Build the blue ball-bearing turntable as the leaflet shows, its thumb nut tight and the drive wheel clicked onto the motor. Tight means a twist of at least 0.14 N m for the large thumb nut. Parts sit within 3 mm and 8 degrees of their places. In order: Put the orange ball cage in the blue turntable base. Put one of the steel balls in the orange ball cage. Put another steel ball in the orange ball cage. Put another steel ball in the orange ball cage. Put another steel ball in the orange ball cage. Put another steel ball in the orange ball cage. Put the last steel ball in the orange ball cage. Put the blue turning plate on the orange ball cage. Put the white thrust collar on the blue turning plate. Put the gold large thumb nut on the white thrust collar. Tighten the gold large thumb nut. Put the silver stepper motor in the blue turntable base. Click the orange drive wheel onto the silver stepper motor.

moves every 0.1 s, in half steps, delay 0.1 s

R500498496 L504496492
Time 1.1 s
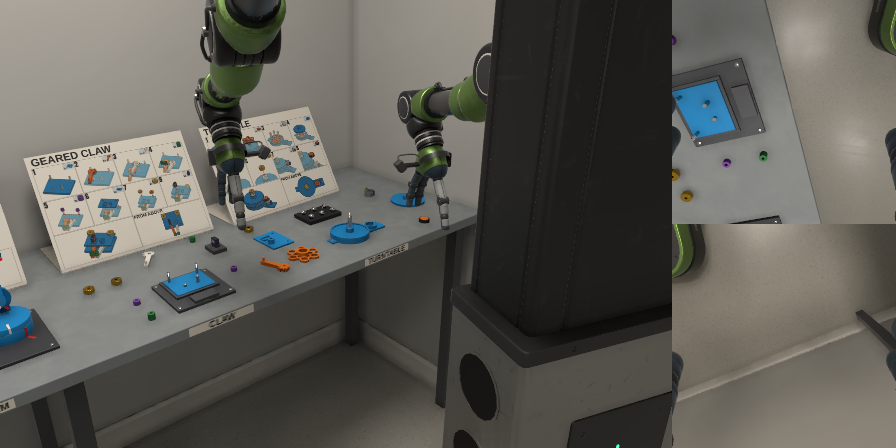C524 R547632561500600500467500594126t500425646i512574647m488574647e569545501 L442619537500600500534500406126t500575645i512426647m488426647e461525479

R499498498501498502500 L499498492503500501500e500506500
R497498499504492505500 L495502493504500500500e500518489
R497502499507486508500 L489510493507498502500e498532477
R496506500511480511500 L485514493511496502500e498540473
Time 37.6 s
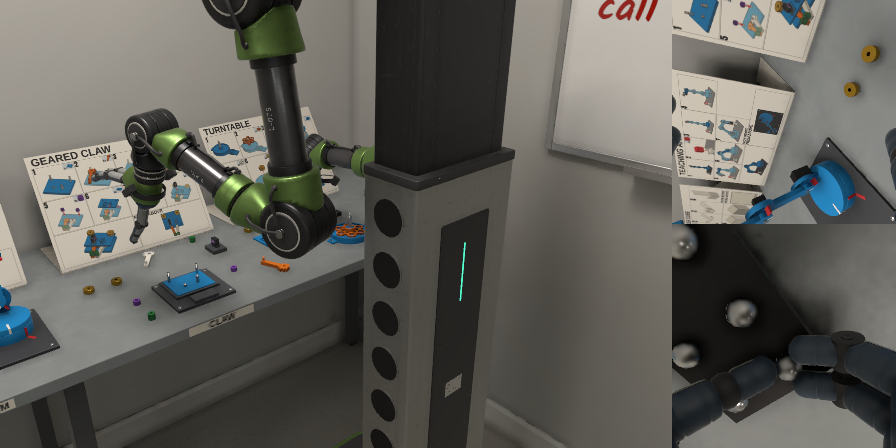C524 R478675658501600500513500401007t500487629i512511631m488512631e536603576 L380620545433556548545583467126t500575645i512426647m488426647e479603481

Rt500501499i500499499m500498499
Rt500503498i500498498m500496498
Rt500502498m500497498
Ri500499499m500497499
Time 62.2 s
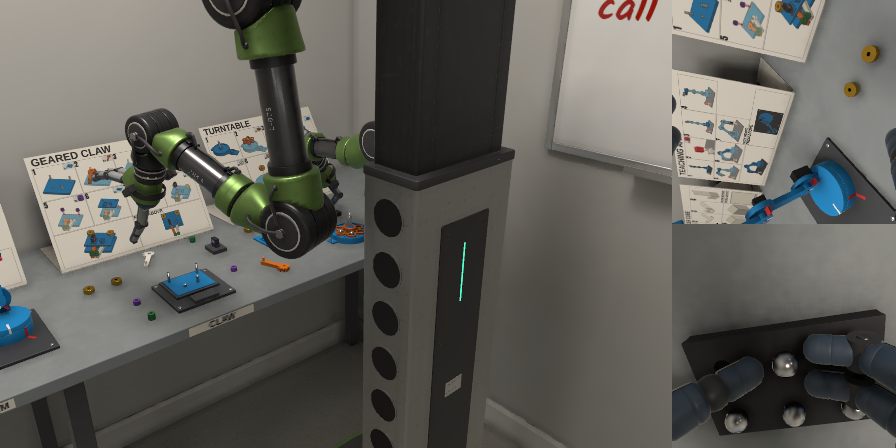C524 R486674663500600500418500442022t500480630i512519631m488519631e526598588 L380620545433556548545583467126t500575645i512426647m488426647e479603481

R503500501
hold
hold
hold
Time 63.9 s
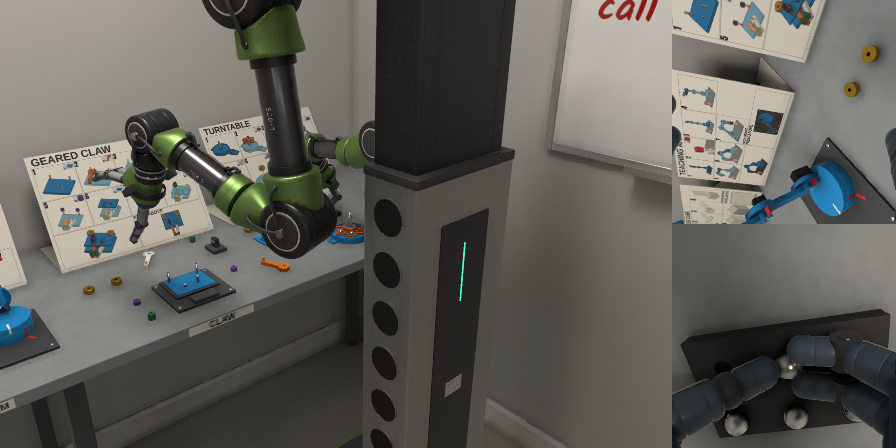C524 R486674663500600500418500442005t500488629i512511630m488511631e526597589 L380620545433556548545583467126t500575645i512426647m488426647e479603481

Ri500498499
hold
hold
R502490499
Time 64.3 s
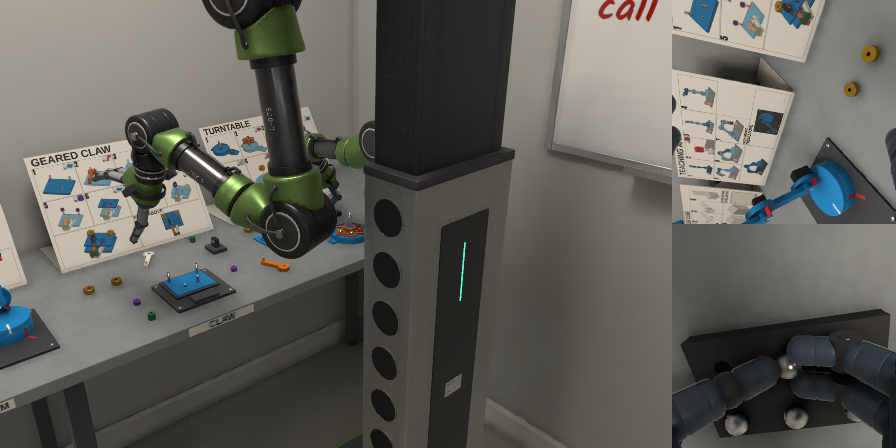C524 R486674663500600500418500442005t500488629i512510630m488511631e526597589 L380620545433556548545583467126t500575645i512426647m488426647e479603481

R502480499
R502464499m500497498
R503456497
R505450485
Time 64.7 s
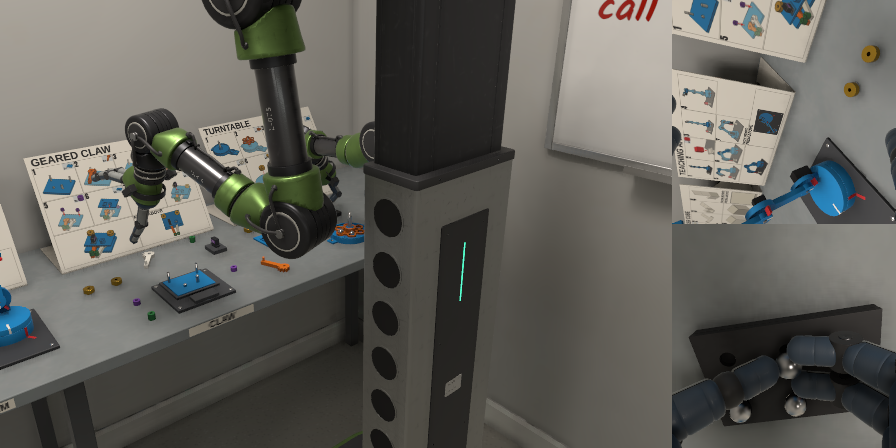C524 R486671663500600500418500442005t500489629i512510630m488511631e526598588 L380620545433556548545583467126t500575645i512426647m488426647e479603481

R512452470
R519462453
R523474442500498500500m500496498
R527486435
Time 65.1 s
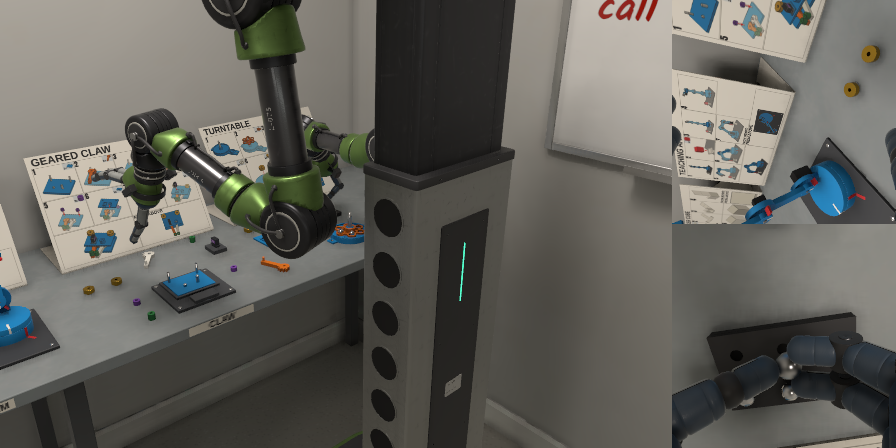C524 R488664660499600500418500442005t500489629i512510630m488511631e529600584 L380620545433556548545583467126t500575645i512426647m488426647e479603481

R526492433499498498500
R528494432
R531494433
R532494431
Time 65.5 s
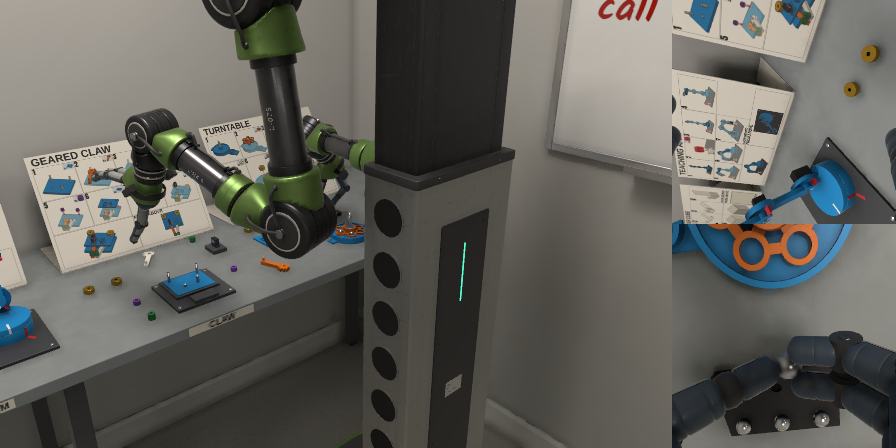C524 R493662647500600500419500441005t500489629i512510630m488511631e536603575 L380620545433556548545583467126t500575645i512426647m488426647e479603481

R530494431
R524502440500498500500
R519512453
R513522472
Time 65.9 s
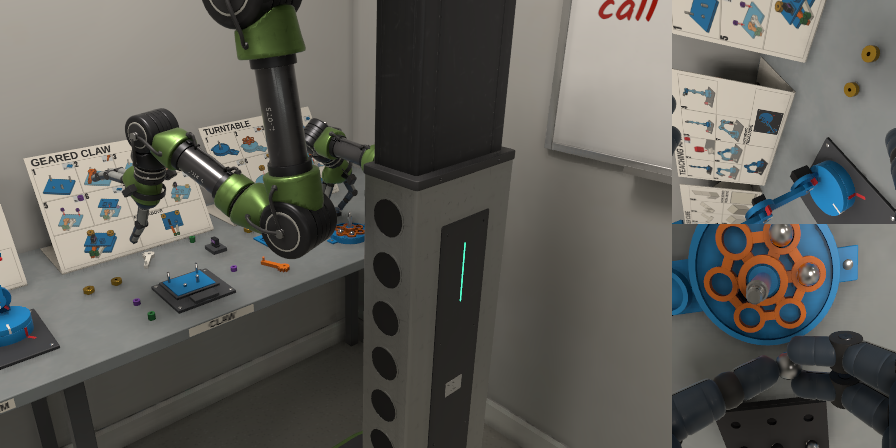C524 R497662637500600500419500441005t500489629i512510630m488511631e544605566 L380620545432556548545583467126t500575645i512426647m488426647e479603481

R508524486
R503518497
hold
hold
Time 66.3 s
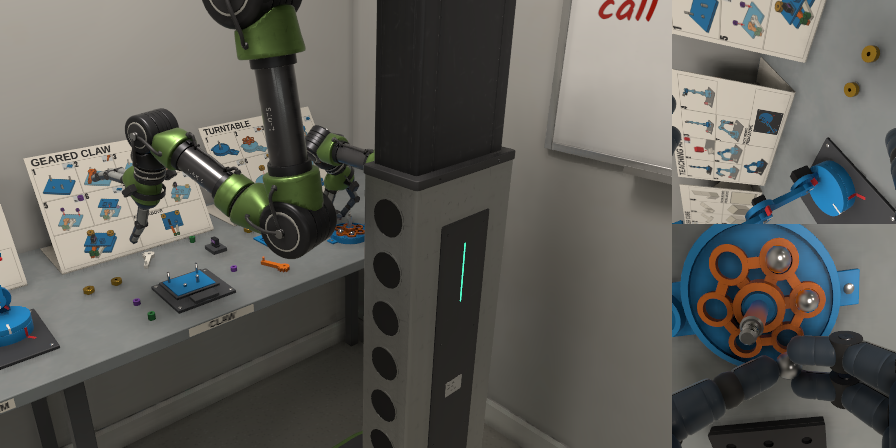C524 R499665634500600500420500441005t500489629i512510630m488511631e546605564 L380620545433556548545583467126t500575645i512426647m488426647e479603481

hold
R501500497
R500504500
R500510500
R499512503
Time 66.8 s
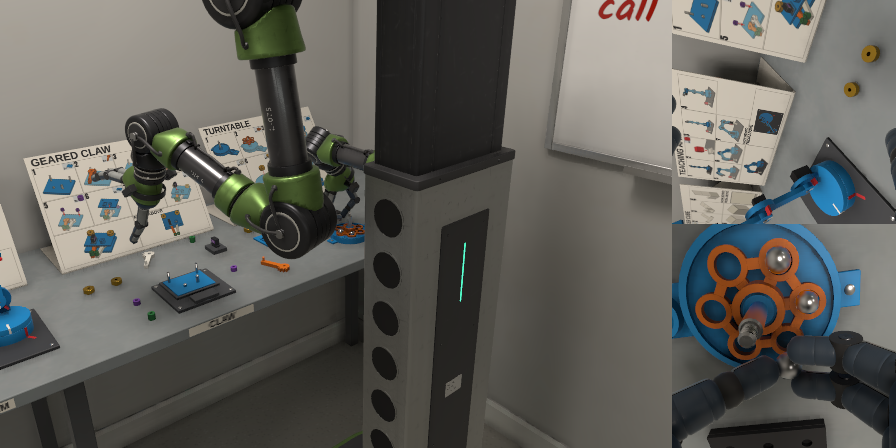C524 R498666634500600500420500441005t500489629i512510630m488511631e546605564 L380620545433556548545583467126t500575645i512426647m488426647e479603481

R499514503
R498514501
R500514500
R502514499
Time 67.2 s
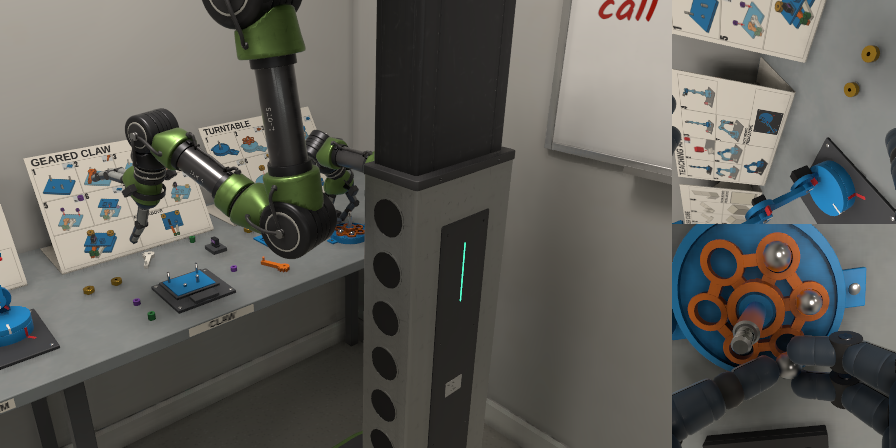C524 R498669635500600500420500441005t500489629i512510630m488511631e545605564 L380620545433556548545583467126t500575645i512426647m488426647e479603481

R504514499
R504514499
R504510499
R502508499
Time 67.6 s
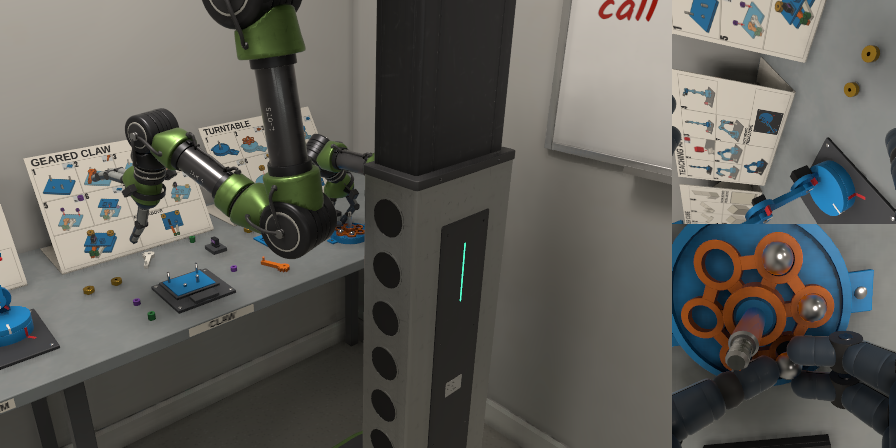C524 R498671635500600500420500441005t500489629i512510630m488511631e545605564 L380620545433556548545583467126t500575645i512426647m488426647e479603481

R502506499
R501506497
hold
hold
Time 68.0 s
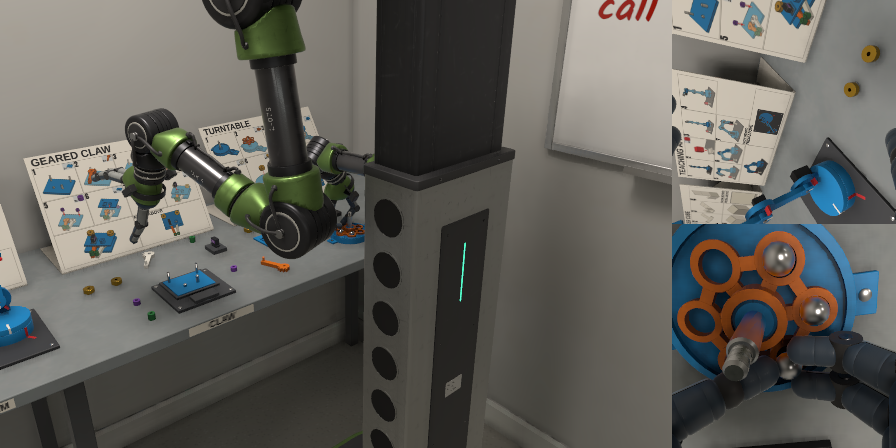C524 R498672635500600500420500441005t500489629i512510630m488511631e545605564 L380620545433556548545583467126t500575645i512426647m488426647e479603481

Ri500497498m500496497
hold
hold
Rt500501500i500498499m500497499
